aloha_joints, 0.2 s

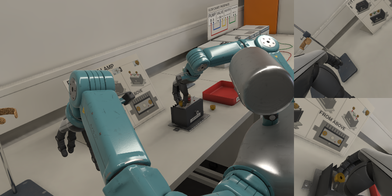R joints 147 38 -107 108 85 -89 89, 567 -188 110, 0 0 -100, 92 -40 0, 22, tips 15 29 124, 24 65 125, 7 66 125. L joints 38 120 18 106 117 -82 23, 429 398 232, 0 0 -100, -100 0 0, 96, tips 15 12 123, 21 -106 124, 4 -106 125. Torso joints 139. Base. Camera -86 704 603, 64 -67 -39, -75 -65 -10
[0.665, 2.087, 0.308, 1.858, 2.043, -1.425, 0.405, 1.00, 0.015, 0.012, 0.123, 0.021, -0.106, 0.124, 0.004, -0.106, 0.125, 2.573, 0.659, -1.865, 1.881, 1.489, -1.549, 1.561, 0.22, 0.015, 0.029, 0.124, 0.024, 0.065, 0.125, 0.007, 0.066, 0.125, 0.139, 0.000, 0.000, 0.000]

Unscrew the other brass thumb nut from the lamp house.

[0.663, 2.086, 0.307, 1.860, 2.042, -1.422, 0.407, 1.00, 0.015, 0.012, 0.123, 0.021, -0.106, 0.124, 0.004, -0.106, 0.125, 2.581, 0.506, -1.918, 1.754, 1.572, -1.732, 1.900, 0.00, 0.017, 0.055, 0.115, 0.022, 0.053, 0.122, 0.006, 0.054, 0.120, 0.140, 0.000, 0.000, 0.000]
